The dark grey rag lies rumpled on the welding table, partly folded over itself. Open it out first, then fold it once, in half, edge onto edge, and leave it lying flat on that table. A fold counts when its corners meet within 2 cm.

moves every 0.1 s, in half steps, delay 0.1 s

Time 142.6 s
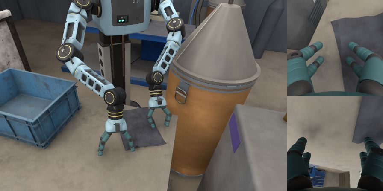C537 R478661367504589456596508525112t519434631i519566631m481565631r481435631e420594442 L525660404515579441401509487050t519533631i519467631m481467631r481533631e545575495

L506498510
L506498510
hold
Ri500498501
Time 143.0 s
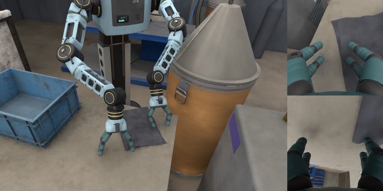C537 R478661367504590456596508525112t519434631i519566631m481565631r481435631e420594442 L526660405515579441401509487050t519533631i519467631m481467631r481533631e546575496

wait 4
L502498504
hold
hold
hold
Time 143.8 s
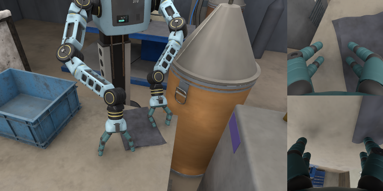C537 R478661367504590456596508525112t519434631i519566631m481565631r481435631e420594442 L526660406515579441401509488050t519533631i519467631m481467631r481533631e547574496

Ri500498501 L504500505
L506500506
L508498509
L508498509
Ri500497501
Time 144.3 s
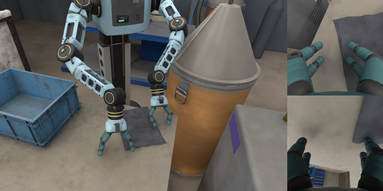C537 R478661367504590456596508525112t519434631i519566631m481565631r481435631e420594442 L527660406515579441401509487050t519533631i519467631m481467631r481533631e548574496

hold
hold
hold
L501480503
L501458503e515468495
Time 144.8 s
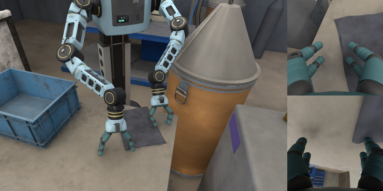C537 R478661367504590456596508525112t519434631i519566631m481565631r481435631e420594442 L528660407515579441401509488050t519533631i519467631m481467631r481533631e549574496

L503438502
R499500502 L504428500
R498500496 L512416495
R497500489 L521406491
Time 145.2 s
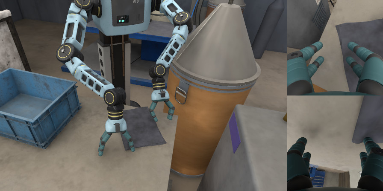C537 R478661367504590456596508525112t519434631i519566631m481565631r481435631e420594442 L528650407515579441401510487050t519533631i519467631m481467631r481533631e552568496

R496500484 L525398489
R496500484 L528400488
R494500483 L524414491
R494500483 L518434492
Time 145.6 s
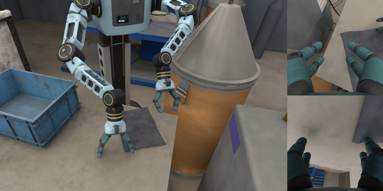C537 R478661365504590456596508526112t519434631i519566631m481565631r481435631e421594441 L532634405515579441401509487050t519533631i519467631m481467631r481533631e558558497

L512458495
hold
Ri500496502
hold
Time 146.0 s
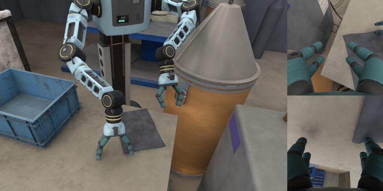C537 R477661363504590456596508526112t519434631i519566631m481565631r481435631e423593441 L534627404515579441401509488050t519533631i519467631m481467631r481533631e560553498

hold
R495500493
R494502483
R492502474
R493500473
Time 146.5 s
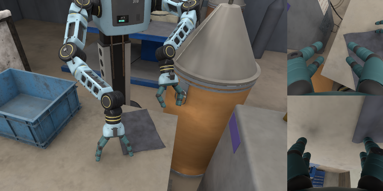C537 R477661361504590456596508526112t519434631i519566631m481565631r481435631e423593440 L534627404515579441401509488050t519533631i519467631m481467631r481533631e560553498

R491500472
R492500474i500496501
R494500483
hold
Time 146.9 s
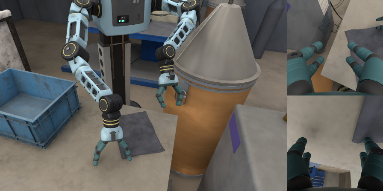C537 R475661356504590456596508526112t519434631i519565631m481565631r481435631e427591439 L534627404515579441401509488050t519533631i519467631m481467631r481533631e560553498

hold
hold
hold
R499480502i500497501
R499460502
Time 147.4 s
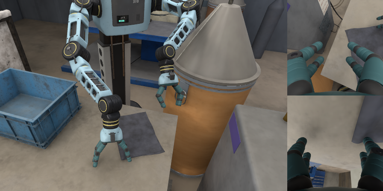C537 R475661355504590456596508526112t519434631i519565631m481565631r481435631e428590439 L534627404515579441401509488050t519533631i519467631m481467631r481533631e560553498

R496440500
R491430499i500501500
R475418495i500503499 L500498504
R459408490
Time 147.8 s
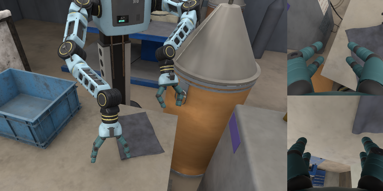C537 R474652355503589455596509525112t519434631i519563632m481565631r481435631e424589438 L534627404515580441401509488050t519533631i519467631m481467631r481533631e560553498

R442400485
R437398484
R444410486
R455428490
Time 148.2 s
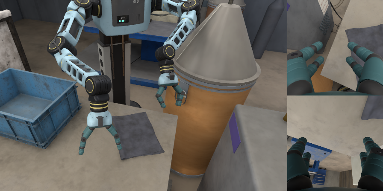C537 R467638352504589455596509525112t519434631i519565631m481565631r481435631e415585436 L534627404515580441401509488050t519533631i519467631m481467631r481533631e560553498

R472454496
R487476499
hold
hold
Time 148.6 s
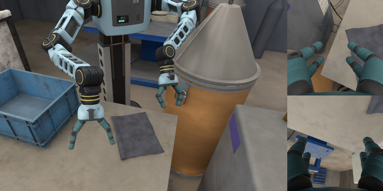C537 R461629351504589455596509526112t519434631i519565631m481565631r481435631e411581435 L534627404515579441401509488050t519533631i519467631m481467631r481533631e560553498

hold
hold
hold
hold
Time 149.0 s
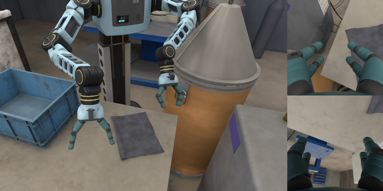C537 R461628351503590456596509525112t519434631i519565631m481565631r481435631e411581435 L534627404515580441401509488050t519533631i519467631m481467631r481533631e560553498

hold
hold
hold
hold
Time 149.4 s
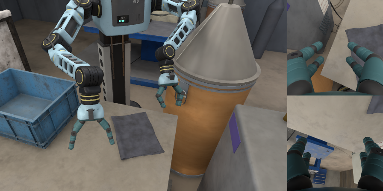C537 R461628351503590456596509525112t519434631i519565631m481565631r481435631e411581435 L534627404515579441401509488050t519533631i519467631m481467631r481533631e560553498

done
